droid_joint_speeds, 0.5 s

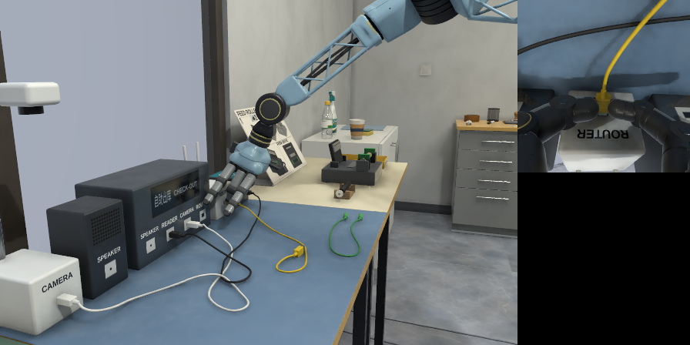R joints 62 75 43 75 -55 28 -83, 801 -500 47, 40 -4 -92, 21 98 6, 9, tips 0 -18 158, 30 126 155, 0 14 160, -30 126 156. Torso joints 605. Camera 603 678 382, 11 -97 -21, -99 -11 -1

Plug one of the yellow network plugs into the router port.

[0.01, 0.03, 0.04, -0.04, 0.01, 0.04, -0.08, 1.00, 0.000, 0.000, 0.000, 0.000, 0.000, 0.000, 0.000, 0.000, 0.000, 0.000, 0.000, 0.000, 0.000]
